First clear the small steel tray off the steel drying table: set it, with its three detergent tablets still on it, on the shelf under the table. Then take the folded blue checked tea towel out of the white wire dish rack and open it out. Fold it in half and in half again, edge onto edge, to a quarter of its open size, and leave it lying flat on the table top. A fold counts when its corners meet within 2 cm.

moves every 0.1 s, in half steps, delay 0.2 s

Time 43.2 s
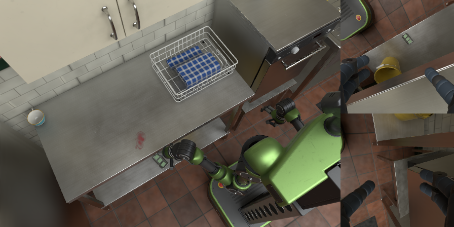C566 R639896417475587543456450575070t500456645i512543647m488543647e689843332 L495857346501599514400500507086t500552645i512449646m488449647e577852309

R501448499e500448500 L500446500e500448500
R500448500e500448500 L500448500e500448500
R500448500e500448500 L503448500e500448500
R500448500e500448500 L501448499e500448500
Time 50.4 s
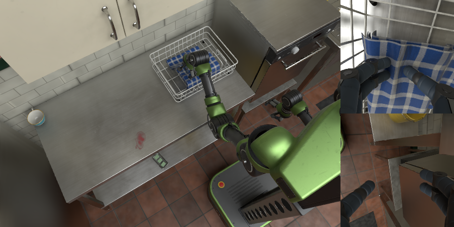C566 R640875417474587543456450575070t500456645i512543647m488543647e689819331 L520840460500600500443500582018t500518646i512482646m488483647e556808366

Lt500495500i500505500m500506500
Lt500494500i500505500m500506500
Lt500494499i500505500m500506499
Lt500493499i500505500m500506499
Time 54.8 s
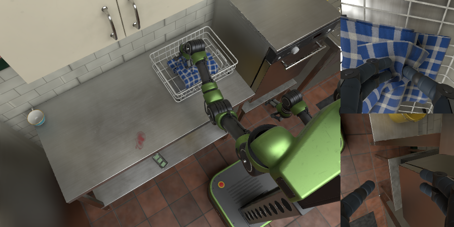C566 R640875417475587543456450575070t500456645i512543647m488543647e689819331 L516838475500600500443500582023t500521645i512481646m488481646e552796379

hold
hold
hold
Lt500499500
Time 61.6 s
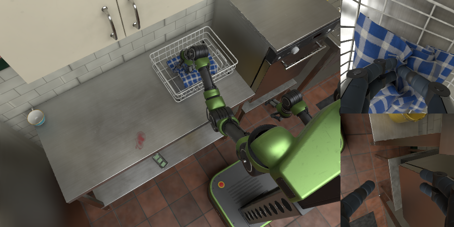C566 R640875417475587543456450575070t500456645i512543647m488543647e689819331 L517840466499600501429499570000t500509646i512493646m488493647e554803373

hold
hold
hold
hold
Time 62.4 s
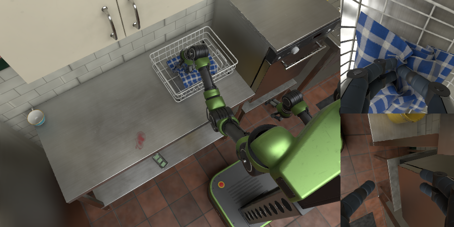C566 R639874417472585545457447573070t500456645i512543647m488543647e689819331 L517838466499600501429499570000t500509646i512493646m488494647e555803373

R483410486531496534500 L502386482510494502500
R478408486528496534500 L499388479510492502500
R465414484524494536500 L497404475513488502500
R456422481521492536500 L497422477513488502500
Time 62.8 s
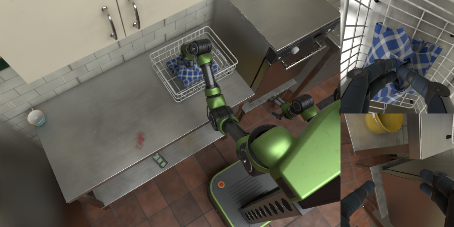C566 R637860416457570557467429562070t500456645i512543647m488543647e693812319 L517821464497600506427494568000t500509646i512493646m488494647e555802374

R465448484512494527500 L500450483510492502500
R482472490
hold
L500498497
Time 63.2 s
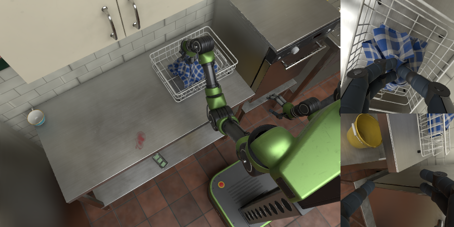C566 R630848413443554562479418553070t500456645i512543647m488543647e697805311 L517809461496599513423488563000t500509646i512493646m488494647e554802374

hold
hold
hold
hold
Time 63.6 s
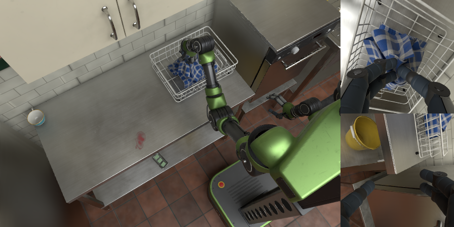C566 R630847413443554562480417553070t500456645i512543647m488543647e696805310 L517808461496599513423488563000t500509646i512493646m488494647e554802374

R499500496
R499500496
hold
hold
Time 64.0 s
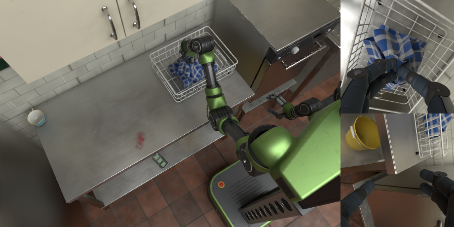C566 R630847413443554562480417553070t500456645i512543647m488543647e697805310 L517808461496599513423488563000t500509646i512493646m488494647e554802374

hold
R486488491503498511500 L499470487508492500500
R472476488503498523500 L497440475517486500500
R465472484500498528500 L496408462525480503500
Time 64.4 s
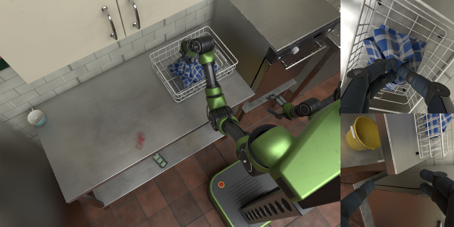C566 R630848413443554562480417553070t500456645i512543647m488543647e697805311 L517808461496599513423488563000t500509646i512493646m488494647e554802374

R468476484495502527500 L496392453530478505500
R470480487490502524500 L496384450532476505500
R470482487487502521500 L496382450534476503500
R469484488483502520500 L495380452535476505500
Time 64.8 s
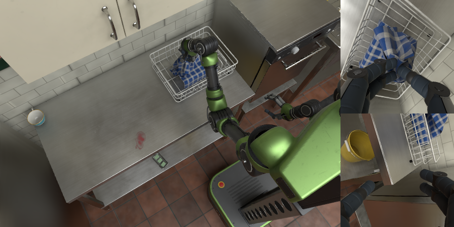C566 R624843411435545562492416553070t500456645i512543647m488543647e698803309 L516793456492596527417478551000t500509646i512493646m488494647e554803372

R468484487480502520500 L494380450538476505500
R465484487479500518500 L492378446538476505500
R461482485479498518500 L489380443538474505500
R454480484477494517500 L487380443538474505500
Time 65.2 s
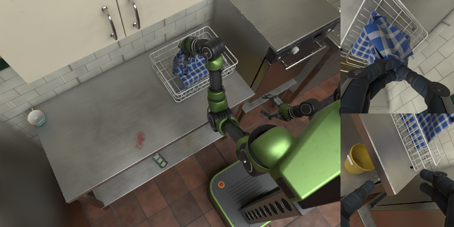C566 R619841409431543558503422562070t500456645i512543647m488543647e699804311 L515773448484588545412467533000t500509646i512493646m488494647e554803373

R451480481477494517500 L484382443538474505500
R449478482477492517500 L478384443538474502500
R448478481477492517500 L475384440538474502500
R448478481477492517500 L471386439538474502500
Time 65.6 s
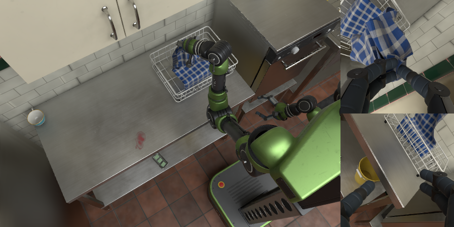C566 R611837406426543551509431572070t500456645i512543647m488543647e699808317 L512753439474575561409460511000t500509646i512493646m488493647e552799376

R448480481476494518500 L468386436537472503500
R449480480477494520500 L465388436537472503500
R451480481479494521500 L463388436534470503500
R449478482479494521500 L458390434534472503500
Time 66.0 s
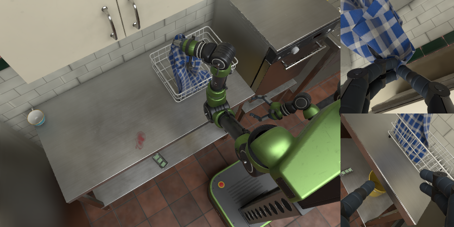C566 R602834403420542542512443581070t500456645i512543647m488543647e699813325 L507733429463560571410459488000t500509645i512493646m488493647e548793380

R449480482477496522500 L454392433533472502500
R448480481478496524500 L453394432533474502500
R449480480478496524500 L453394432533474502500
R449480480480496525500 L453394432533474502500
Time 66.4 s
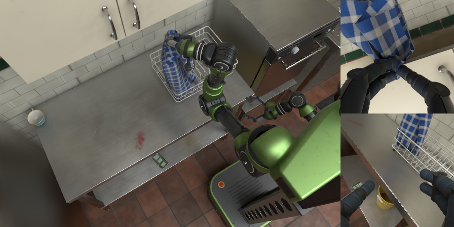C566 R593831400414537534516456588070t500456645i512543647m488543647e698816331 L499714419450545574414462465000t500509645i512493646m488493647e542783385

R449480480478496524500 L451394433531474500500
R448480481480496525500 L451394433531474500500
R449480482480496528500 L453396434531474500500
R449480482483496528500 L453396434531476503500
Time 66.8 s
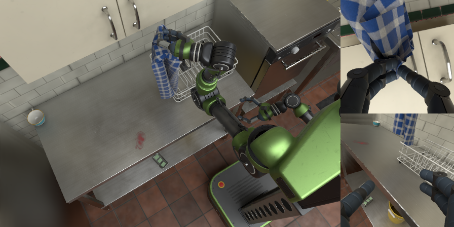C566 R584827397408528528519469593070t500456645i512543647m488543647e698818336 L490696408439531573421470447000t500509645i512493646m488493647e533770388

R451482481484494527500 L456400437528476506500
R449480480484494524500 L464416446524480505500
R449480480484494524500 L475438460520484500500
R454482481484496524500 L488464476
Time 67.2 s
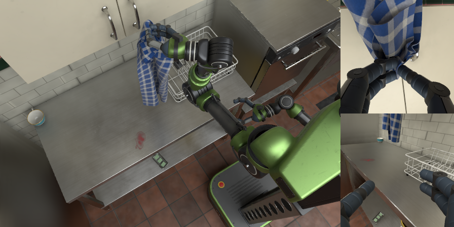C566 R575824394404516524521482596070t500456645i512543647m488543647e698821342 L482679397429518568430480432000t500508645i512493646m488493647e524757388

R459486484486498522500 L494482489507496499500
R470488487487502521500
R480492491488504517500
R492494494491504511500
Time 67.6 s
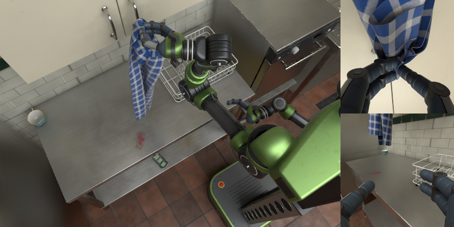C566 R566821391402505521520494598070t500456645i512543647m488543647e696823348 L479673393425514565433485427000t500508645i512493646m488493647e520751387

R497498497
hold
hold
hold
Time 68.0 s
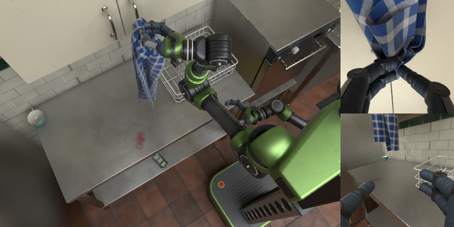C566 R564820391403500522522500597070t500456645i512543647m488543647e696823350 L479673393425514565433485427000t500508645i512493646m488493647e520751387

hold
hold
R504498499 L506498497
hold
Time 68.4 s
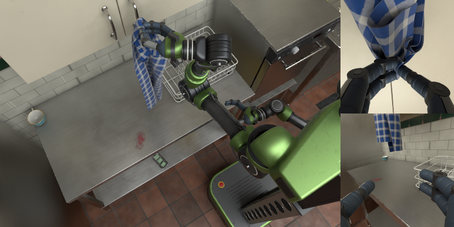C566 R564820391403500522522500597070t500456645i512543647m488543647e696823350 L479673393425514565433485427000t500508645i512493646m488493647e520751387

hold
R501498499
hold
hold
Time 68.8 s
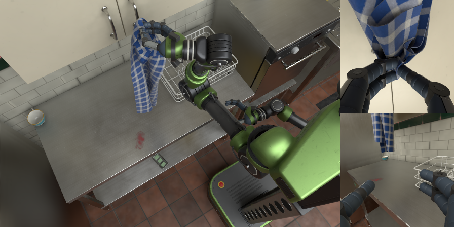C566 R565820391403500522522500597070t500456645i512543647m488543647e696823350 L479673393425514565433485427000t500508645i512493646m488493647e521751387

hold
hold
hold
hold
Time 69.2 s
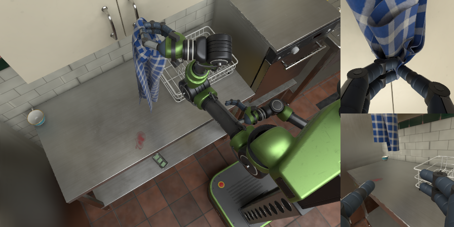C566 R565820391403500522522500597070t500456645i512543647m488543647e696823350 L479673393425514565433485427000t500508645i512493646m488493647e521751387

hold
hold
hold
hold
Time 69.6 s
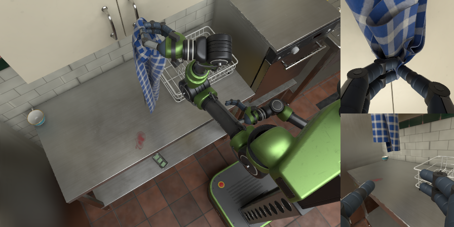C566 R565820391403500522522500597070t500456645i512543647m488543647e696823350 L479673393425514565433485427000t500508645i512493646m488493647e521751387

hold
hold
hold
hold
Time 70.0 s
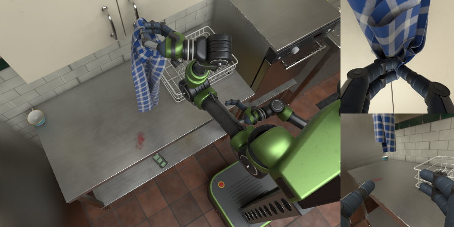C566 R565820391403500522522500597070t500456645i512543647m488543647e696823350 L479673393425514565433485427000t500508645i512493646m488493647e521751387

hold
hold
hold
hold
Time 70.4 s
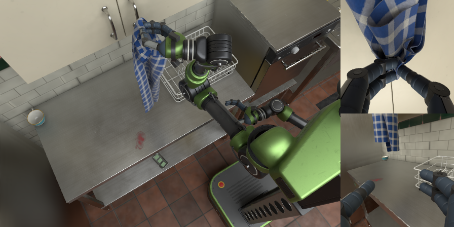C566 R565820391403500522522500597070t500456645i512543647m488543647e696823350 L479673393425514565433485427000t500508645i512493646m488493647e521751387

hold
hold
hold
hold
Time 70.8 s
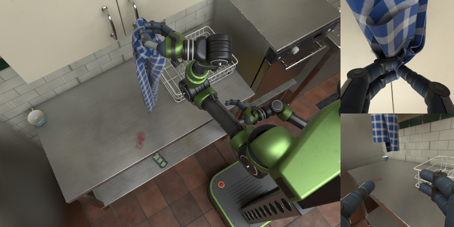C566 R565820391403500522522500597070t500456645i512543647m488543647e696823350 L479673393425514565433485427000t500508645i512493646m488493647e521751387

hold
hold
hold
hold
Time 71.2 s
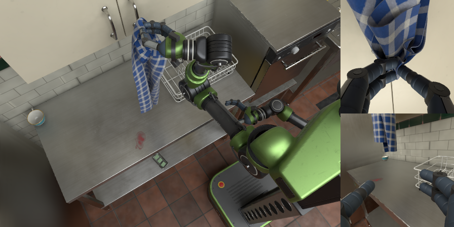C566 R565820391403500522522500597070t500456645i512543647m488543647e696823350 L479673393425514565433485427000t500508645i512493646m488493647e521751387

hold
hold
hold
hold
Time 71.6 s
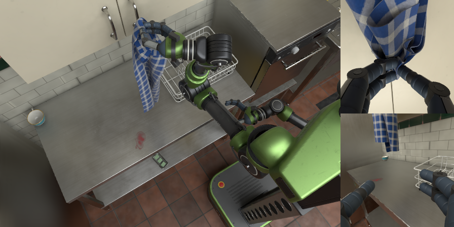C566 R565820391403500522522500597070t500456645i512543647m488543647e696823350 L479673393425514565433485427000t500508645i512493646m488493647e521751387

hold
hold
hold
hold
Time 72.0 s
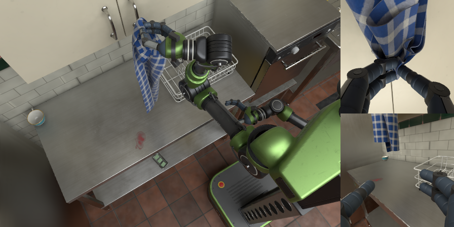C566 R565820391403500522522500597070t500456645i512543647m488543647e696823350 L479673393425514565433485427000t500508645i512493646m488493647e521751387

hold
hold
hold
hold
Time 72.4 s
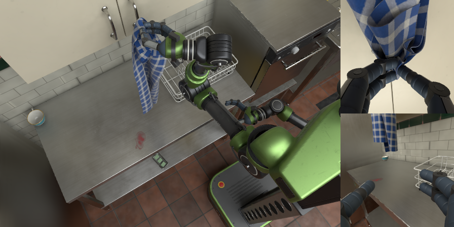C566 R565820391403500522522500597070t500456645i512543647m488543647e696823350 L479673393425514565433485427000t500508645i512493646m488493647e521751387

hold
hold
hold
hold
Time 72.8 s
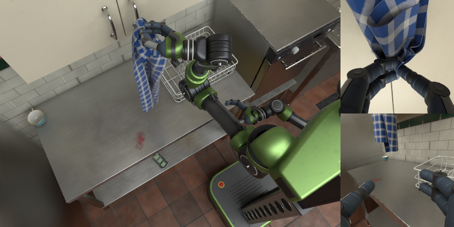C566 R565820391403500522522500597070t500456645i512543647m488543647e696823350 L479673393425514565433485427000t500508645i512493646m488493647e521751387

hold
hold
hold
hold
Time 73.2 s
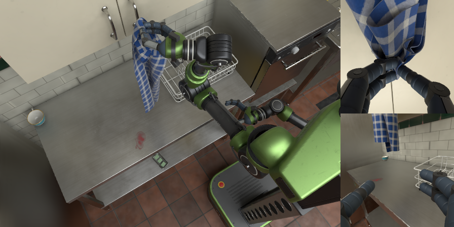C566 R565820391403500522522500597070t500456645i512543647m488543647e696823350 L479673393425514565433485427000t500508645i512493646m488493647e521751387

hold
hold
hold
hold
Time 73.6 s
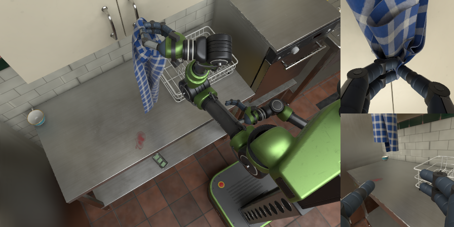C566 R565820391403500522522500597070t500456645i512543647m488543647e696823350 L479673393425514565433485427000t500508645i512493646m488493647e521751387

hold
hold
hold
hold
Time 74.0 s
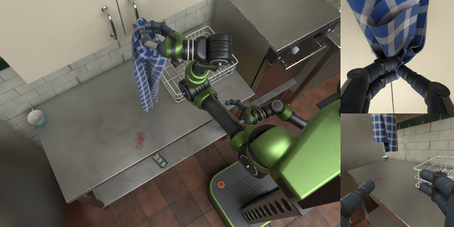C566 R565820391403500522522500597070t500456645i512543647m488543647e696823350 L479673393425514565433485427000t500508645i512493646m488493647e521751387

hold
hold
hold
hold
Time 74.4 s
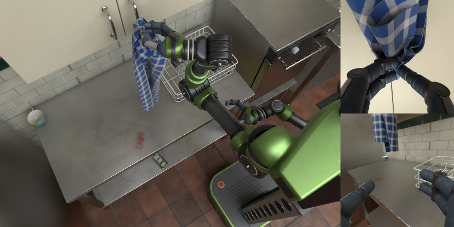C566 R565820391403500522522500597070t500456645i512543647m488543647e696823350 L479673393425514565433485427000t500508645i512493646m488493647e521751387

hold
hold
R475488488501502496500t500501500
R447478477503504494500t500509500i500493500m500493500
